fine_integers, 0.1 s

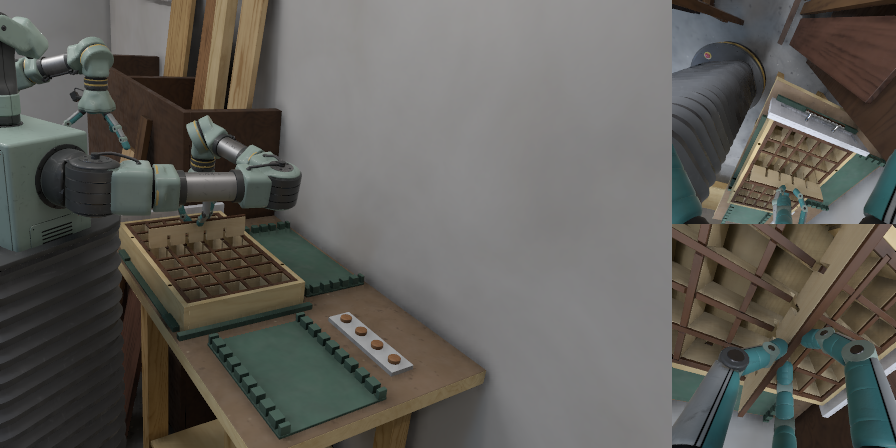R 434 -152 134, 7 10 -99, 48 87 12, 21, tips 0 -4 146, 22 14 147, -22 14 148. L 445 210 265, 0 -1 -100, 89 45 0, 142, tips 0 109 127, 95 -55 129, -95 -55 129. Base. Camera -691 -1046 715, 85 38 -37, 44 -89 11
43438,-15155,13373,7692,29994,1697,2121,0,-446,14587,2176,1387,14702,-2164,1356,14766,44467,20994,26463,16491,26702,-68,14210,0,10919,12702,9487,-5488,12902,-9489,-5484,12902,0,0,0

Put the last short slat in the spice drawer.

43305,-15198,13178,7724,29996,1589,1821,0,1028,13708,2047,63,14384,-1956,-43,14432,44446,20989,26470,16490,26704,-62,14210,0,10930,12690,9573,-5547,12802,-9575,-5543,12802,3,5,2
